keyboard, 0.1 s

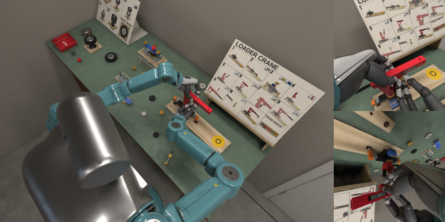R 131 866 562, 74 0 67, -49 68 54, 4, tips 15 36 125, 24 55 126, 7 57 126. L 132 841 599, 25 92 -31, -75 -2 -67, 16, tips 15 -31 124, 24 -62 126, 7 -62 126. Base. Camera 1043, 0 85 52, 100 0 0

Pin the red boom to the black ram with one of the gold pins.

R> thumb 0 -1 0 index 0 1 0 middle 0 2 0 L> x15
